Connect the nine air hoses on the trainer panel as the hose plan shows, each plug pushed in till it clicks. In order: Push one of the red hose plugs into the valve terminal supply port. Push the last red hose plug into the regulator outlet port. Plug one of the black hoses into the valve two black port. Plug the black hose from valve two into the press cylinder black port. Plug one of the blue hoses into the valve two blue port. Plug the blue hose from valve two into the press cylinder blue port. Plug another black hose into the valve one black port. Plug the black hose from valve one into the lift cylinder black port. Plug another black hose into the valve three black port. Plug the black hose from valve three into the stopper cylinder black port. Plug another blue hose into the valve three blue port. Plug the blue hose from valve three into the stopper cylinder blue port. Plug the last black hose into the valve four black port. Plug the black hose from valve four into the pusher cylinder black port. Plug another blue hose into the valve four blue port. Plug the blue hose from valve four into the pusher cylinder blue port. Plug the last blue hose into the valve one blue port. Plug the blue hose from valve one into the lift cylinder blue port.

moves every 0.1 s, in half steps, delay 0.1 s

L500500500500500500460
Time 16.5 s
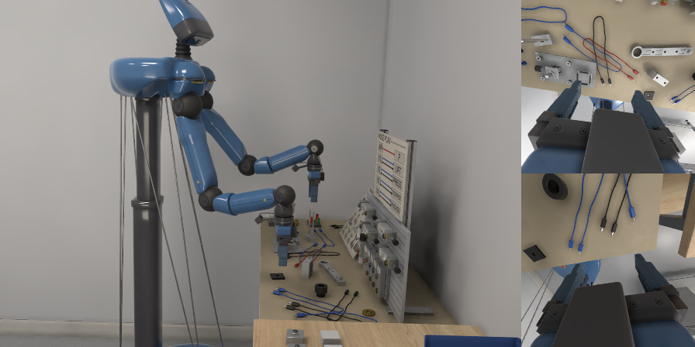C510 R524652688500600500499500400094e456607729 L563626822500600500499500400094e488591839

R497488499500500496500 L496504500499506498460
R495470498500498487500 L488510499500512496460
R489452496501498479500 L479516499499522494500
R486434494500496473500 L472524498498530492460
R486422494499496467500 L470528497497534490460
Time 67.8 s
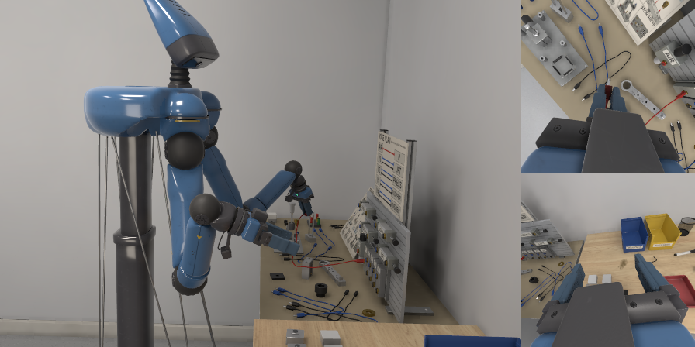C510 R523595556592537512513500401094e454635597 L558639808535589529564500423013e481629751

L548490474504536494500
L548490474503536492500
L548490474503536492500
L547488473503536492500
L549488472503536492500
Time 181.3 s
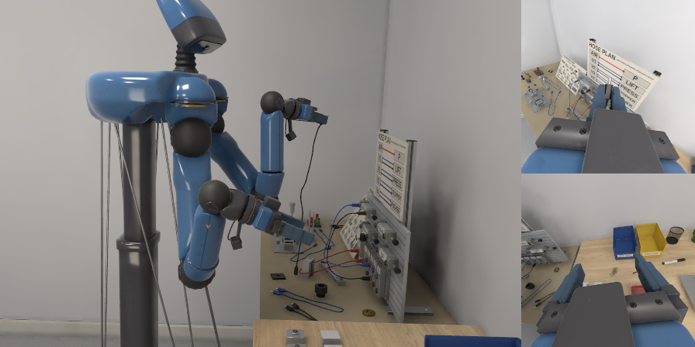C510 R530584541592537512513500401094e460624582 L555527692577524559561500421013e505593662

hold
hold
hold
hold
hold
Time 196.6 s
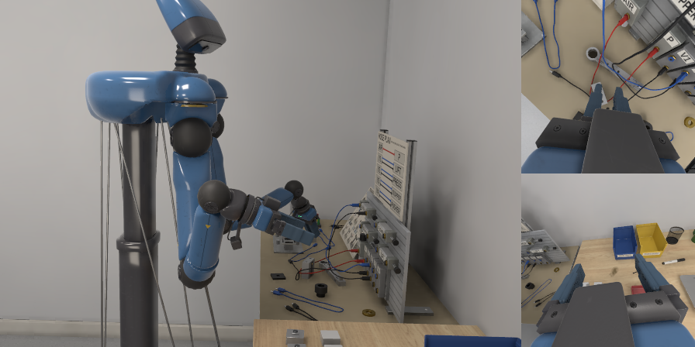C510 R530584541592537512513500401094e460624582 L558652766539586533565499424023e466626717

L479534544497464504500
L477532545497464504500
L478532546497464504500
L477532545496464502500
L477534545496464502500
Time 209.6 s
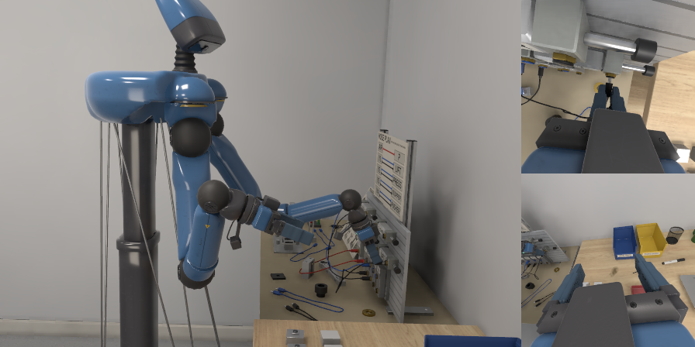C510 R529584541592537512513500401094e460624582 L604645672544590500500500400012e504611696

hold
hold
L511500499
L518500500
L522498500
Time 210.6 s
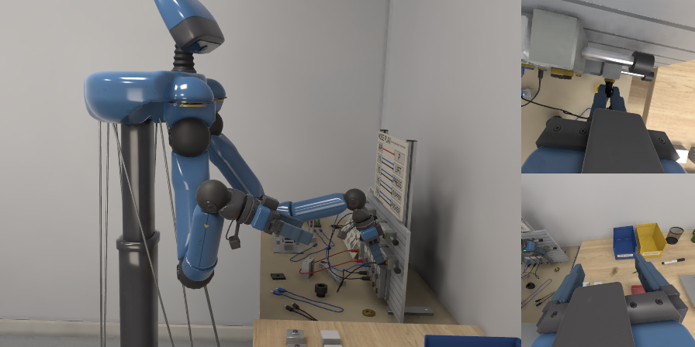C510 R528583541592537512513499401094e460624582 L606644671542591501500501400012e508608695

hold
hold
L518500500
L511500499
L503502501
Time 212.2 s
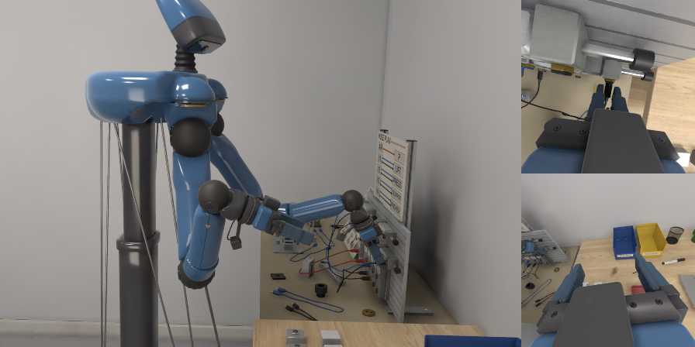C510 R530584541592537512513500401094e460624582 L606645671546589500500500400020e505610696

hold
L498498501
hold
hold
hold
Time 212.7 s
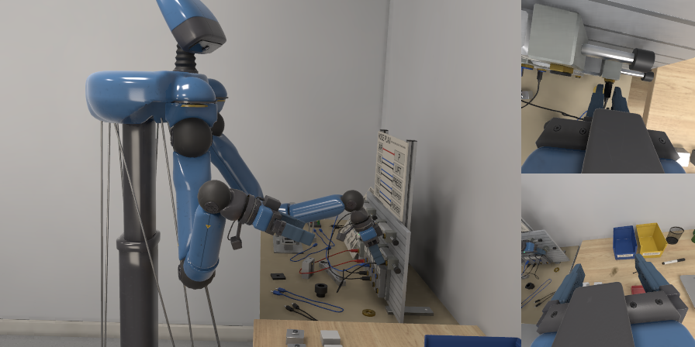C510 R530584541592537512513500401094e460624582 L606645671546589500500500400019e505610696

hold
R502514521499492503460 L496480500
R503530547498482505460 L487458500
R504546572499474507460 L470438502
R506556589498468510460 L453426503
R505560598496464511460 L444422512499502498500
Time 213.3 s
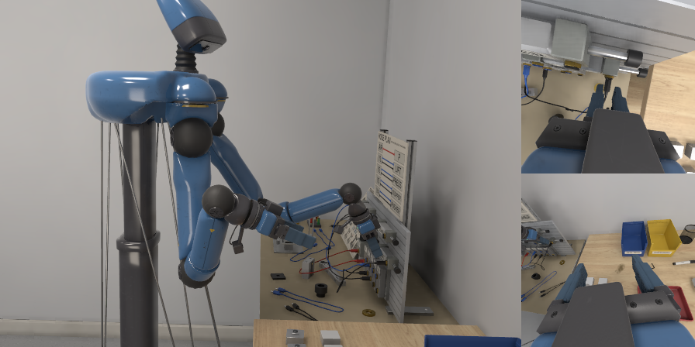C510 R531590550589541522524499403077e460625587 L603637671546589500500500400019e504611695

R505562598496464511461 L440426527500502496500
R505562596496464511500 L444444554500502491500
R505562596495464512500 L449464578500506487500
R505560596494464510500 L450474589499506485500
R504562594493464508500 L452474593499506485500
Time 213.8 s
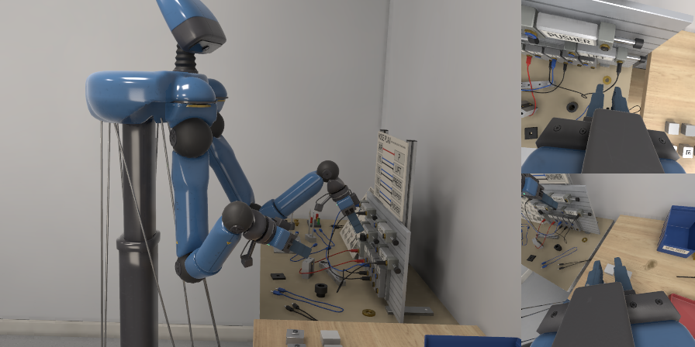C510 R532609579570551550558500419023e454627603 L586619685554584498496500400019e491619703

R503562592491466509500 L454472592499506485500
R503560592491466509500 L453472590499506485500
R504562589493464508500 L452472588499504485500
R504562589492464506500 L453470590501502484500
R504562589490466507500 L455468589500502482500
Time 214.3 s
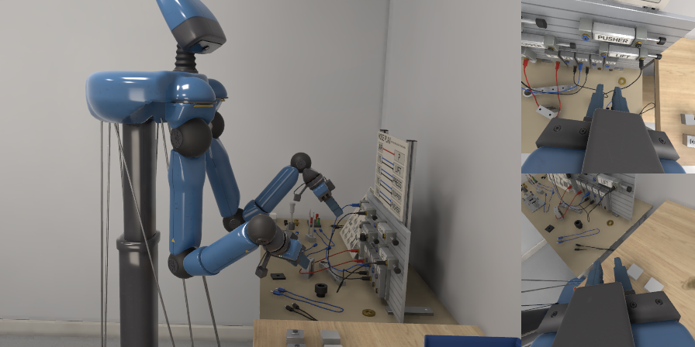C510 R533627606545560565582500443023e447627608 L572611709565575494491500400019e477624713

R504562589490466507500 L455468589497502481500
R506560589491464504500 L455468589497500481500
R505560587490464503500 L455468589498500483500
R505562587488466503500 L454468587498502483500
R506562586487466502500 L454466587497502481500
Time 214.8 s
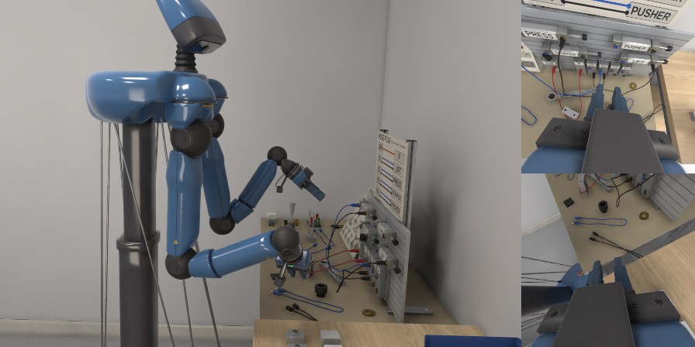C510 R534642628521568570596500471023e448627606 L560603732576564492490500401019e468626717

R506560586489466501500 L451466586497500481500
R509560587489466501500 L448466585498500483500
R509560587489466501500 L447464582499502485500
R506560586488464499500 L446462580498502483500
R508560585489466496500 L444462581498502483500
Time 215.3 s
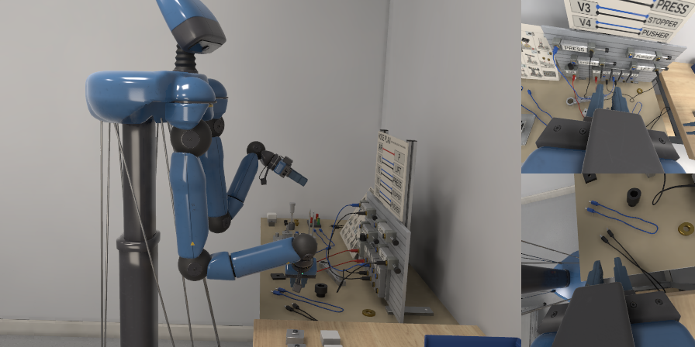C510 R535660653497576565600500505023e458627605 L546593755586550489488500401019e464626723

R510560584489466496500 L446464576497502486500
R510558584489466496500 L457472561498502487500
R511556581489468496500 L470480544498502492500
R509546564492474497500 L486490522
R507530546494482496500 L496496506
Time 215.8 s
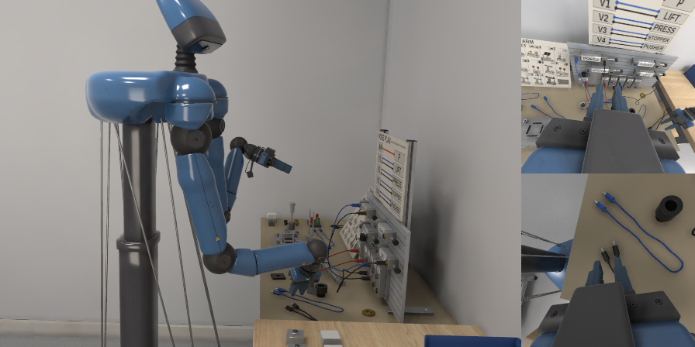C510 R536677676478582553593500537023e475624614 L533584773592538487485500401019e462624734

R505514524498490496500 L499500498500500500500
hold
L499498498
R502498499500502500500
hold
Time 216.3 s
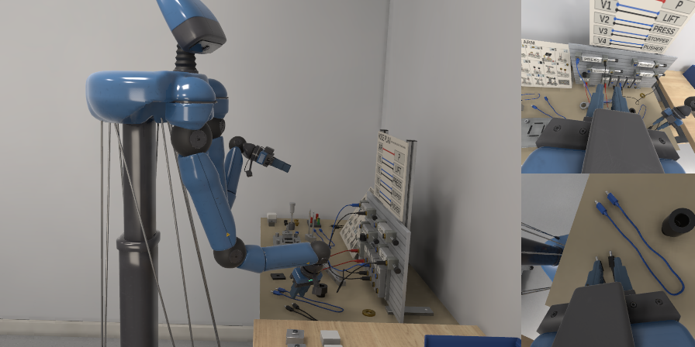C510 R537681682475584548589500546023e480622618 L532584774592538486485500401019e462624735

hold
hold
hold
hold
hold
R501516506500502500500
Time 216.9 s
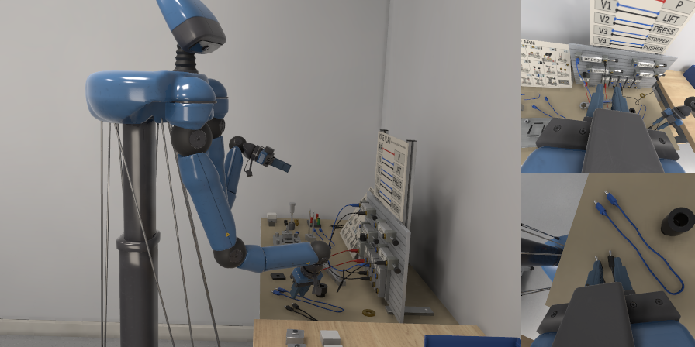C510 R537681682475584549589500545023e481622618 L532584774592538486485500401019e462624735

R503534512500504500500
R503538510500504500500
R501534506
R499528503
R500522500
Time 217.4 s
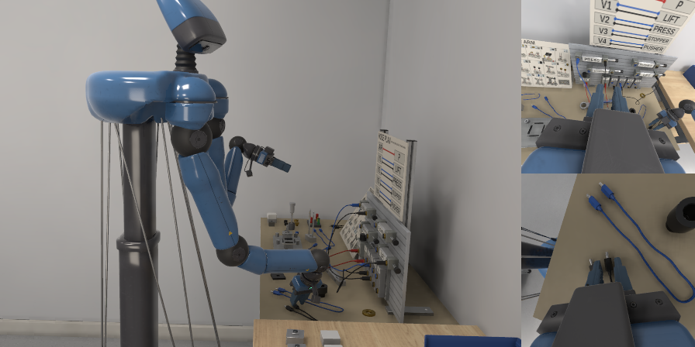C510 R537690684476584549590500543023e482621620 L532584774592538486485500401019e462624735

R500512500
hold
hold
R499500498500500500476 L500500500
hold
hold
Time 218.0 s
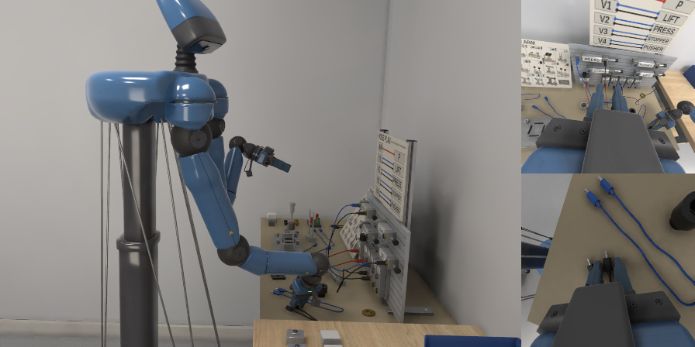C510 R537692684476584549590500543016e483621620 L532584774592538486485500401019e462624735

hold
hold
hold
R500474500
R501446502500502500500
R504420503500508500500
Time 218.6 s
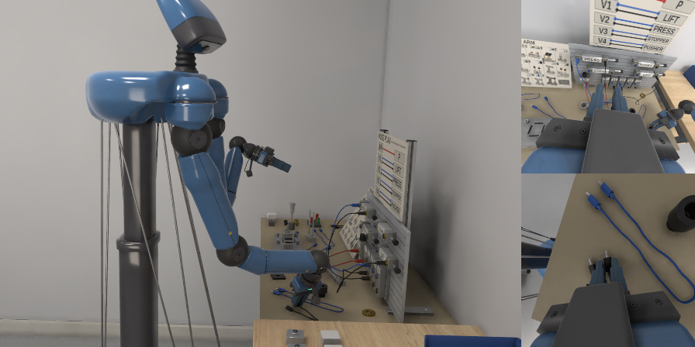C510 R538688684477584549590500543013e482621620 L532584774592538486485500401019e462624735

R504404505501514502500
R509410509503524501500
R515426513503532501500
R517438512504536503500
R517444512504538503500
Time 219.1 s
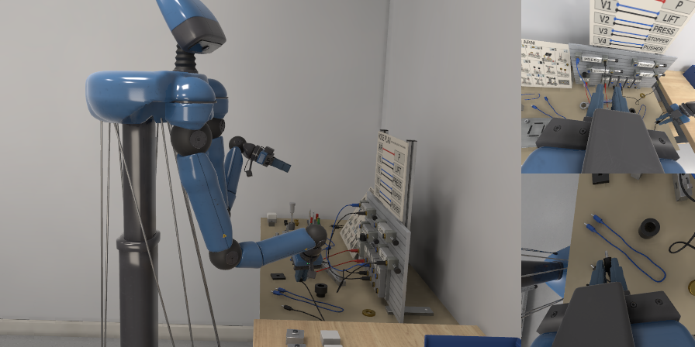C510 R541664687490583555598500519013e477623617 L532584774592538486485500401019e462624735

R519448511503538501500
R518448509502538499500
R518446509504538498500
R518448509504538500500
R519452506503536501500
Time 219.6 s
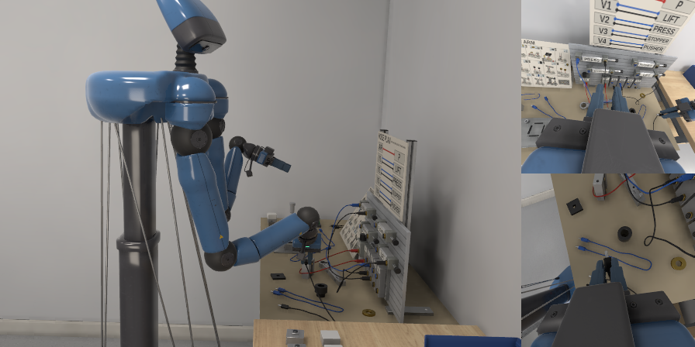C510 R546650689510581557598500482013e474624617 L532584774592538486485500401019e462624735

R521456503502536499500
R527464496502538499500
R530472488502538499500
R533480481500536500500
R537488475499538498500
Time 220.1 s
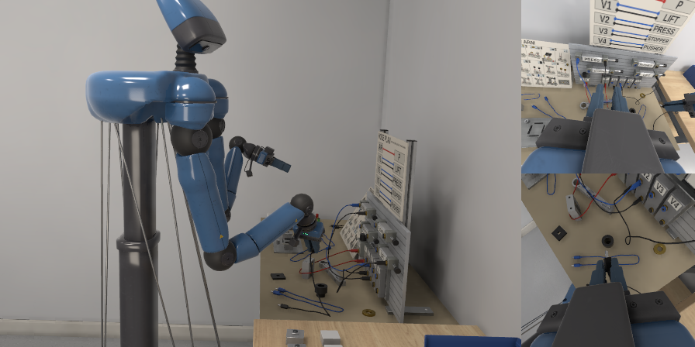C510 R552641688528581552588500452013e474624617 L532584774592538486485500401019e462624735

R538490473499538498500
R536490473500538500500
R536488473500538500500
R535490472499536498500
R535490472499536498500
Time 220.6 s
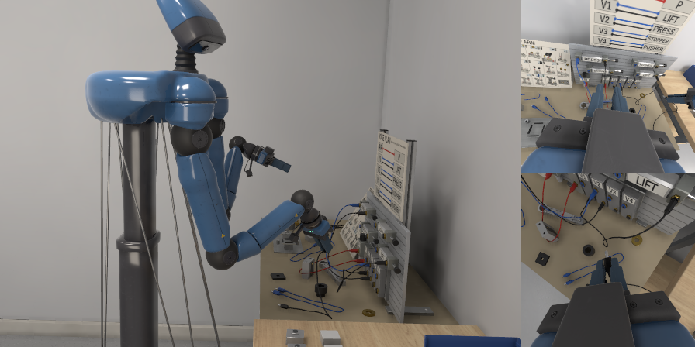C510 R564638680546581537562500422013e475623619 L532584774592538486485500401019e462624735

R535490472500538500500
R535490472500538500500
R535490472500538500500
R533490473500538500500
R533488473499538498500
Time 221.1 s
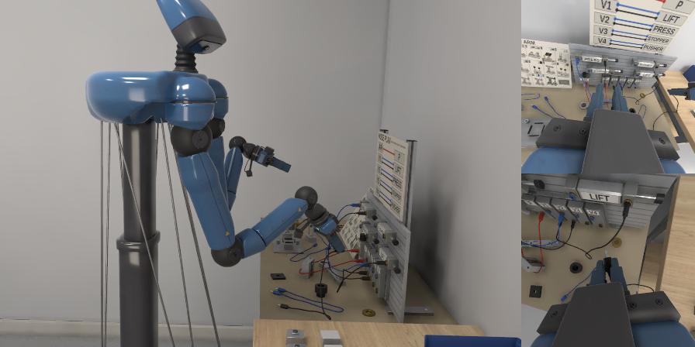C510 R573635673556581520534500406013e479622621 L532584774592538486485500401019e462624735

R532490471499536498500
R532490473500534500500
R524492477500530500500
R516492483500522500500
R509496491
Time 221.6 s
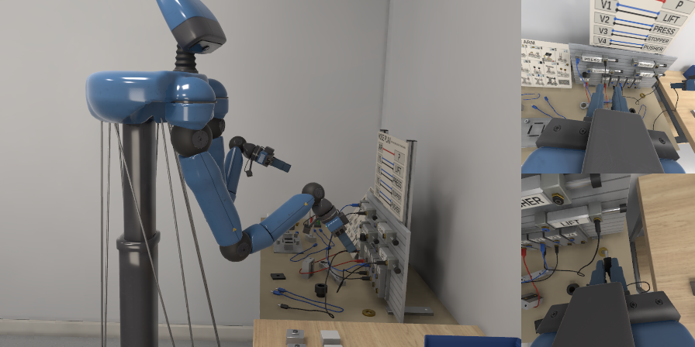C510 R581633666560580502503500400013e485619625 L532584774592538486485500401019e462624735

hold
R500500500499500498500
hold
hold
hold
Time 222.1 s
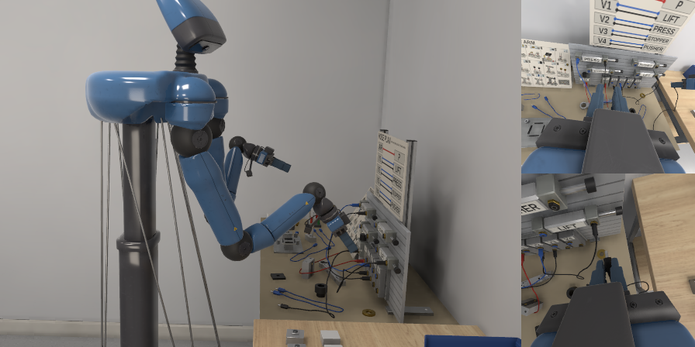C510 R582633665560580500500500400013e485619625 L532584774592538486485500401019e462624735

B500505500
B500515500
B500525500
B500533500
R499498512498502501500 B500540500
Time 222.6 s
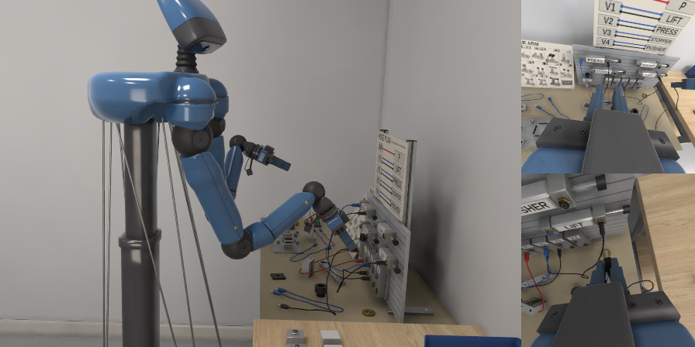C510 R582633674560580501500500400013e485619635 L532583783592538486485500401019e462624744

B499545500
B499546500
B500545500
B500543499
B499538499
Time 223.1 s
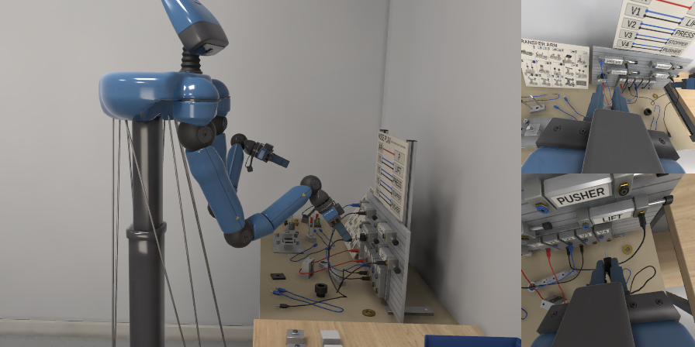C510 R582633698560580499499500400013e486619656 L532584807592538486485500401019e462624765

B499530500
R498500496 B500521501
B500512500
hold
hold
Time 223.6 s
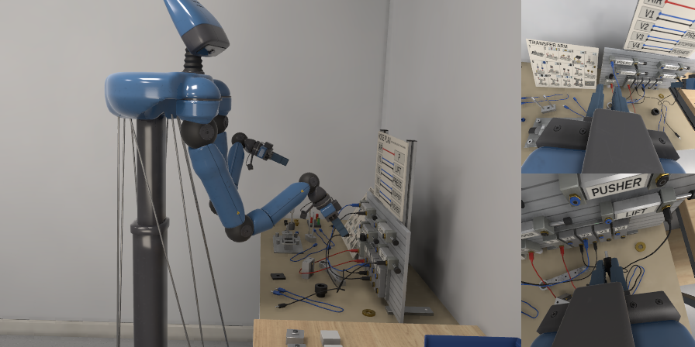C510 R582633711560580499499499400013e486619670 L532584820592538486485500401019e462624780

hold
hold
hold
hold
hold
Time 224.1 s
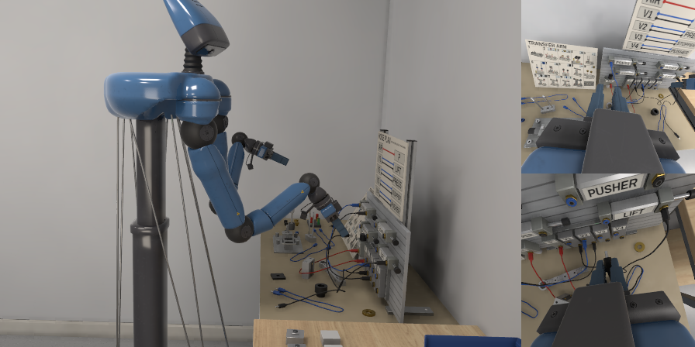C510 R582633710560580500499500400013e485619670 L532584819592538486485500401019e462624779

hold
hold
hold
hold
hold
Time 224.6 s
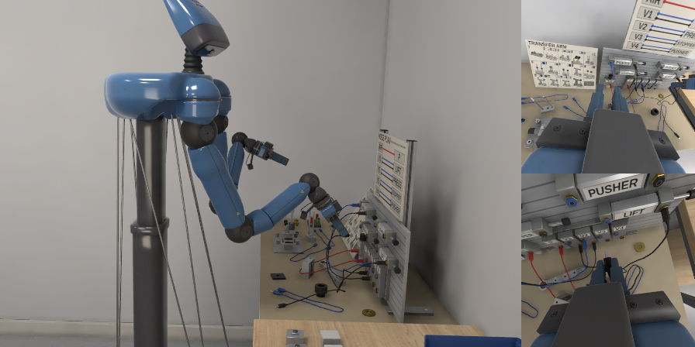C510 R582633710560580500499500400013e485619670 L532584818592538486485500401019e462624779

hold
hold
R508518494501500502500
R520542490
R533564490500500504500
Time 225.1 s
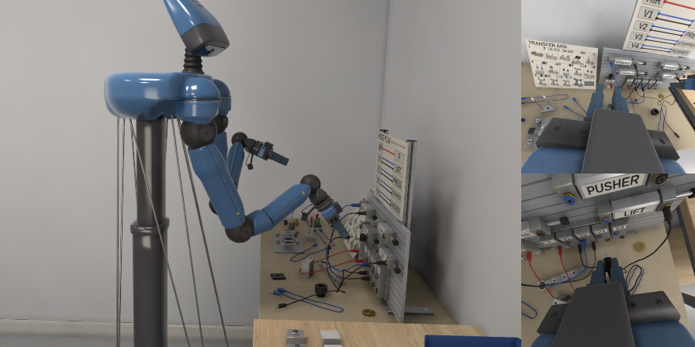C510 R583636709559581500499500400013e486619670 L532584819592538486485500401019e462624779

R543582492500500504500
R547590495500498504500
R544586494500498504500
R535566494502500504500
R524548495502500504500
